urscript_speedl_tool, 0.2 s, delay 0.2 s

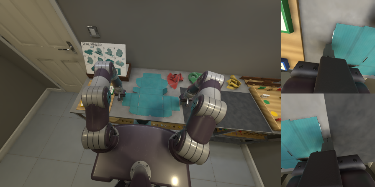R 390 831 408, 0 100 0, 100 0 -10, 0. L -182 833 465, 0 100 0, 99 0 -11, 0. Base. Head 6 58. Camera 855, 0 85 53, 100 0 0

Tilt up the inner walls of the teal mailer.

speedl(in_tool([0.003, 0.000, -0.004, 0.01, 0.02, 0.00]), a=5) # right
rq_move(241) # right
speedl(in_tool([0.002, -0.001, 0.001, 0.00, 0.00, 0.00]), a=5) # left
rq_move(255) # left
set_base([0.000, 0.000, 0.00])
set_head([0.00, 0.00])
